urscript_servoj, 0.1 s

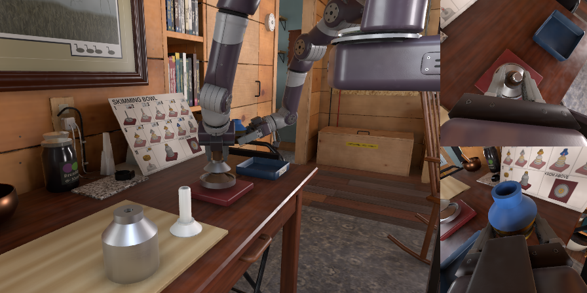R joints 33 83 26 55 -85 -66 17, 547 -264 860, 66 66 -37, 71 -71 0, 79. L joints -6 32 80 52 106 31 24, 455 36 876, 31 -53 -79, -87 -50 -1, 36. Torso joints 834. Base. Camera 12 752 1103, 50 -83 -23, -86 -52 -1
servoj([0.5785, 1.4527, 0.4517, 0.9589, -1.4799, -1.1482, 0.2985]) # right
rq_move(41) # right
servoj([-0.1036, 0.5580, 1.4024, 0.9059, 1.8466, 0.5391, 0.4230]) # left
rq_move(158) # left
set_torso([0.834])
set_base([0.000, 0.000, 0.0000])

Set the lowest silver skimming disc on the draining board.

servoj([0.5787, 1.4510, 0.4528, 0.9604, -1.4785, -1.1484, 0.2970]) # right
rq_move(71) # right
servoj([-0.1024, 0.3909, 1.3761, 1.0641, 1.7773, 0.5340, 0.4984]) # left
rq_move(188) # left
set_base([0.000, 0.000, -0.0003])
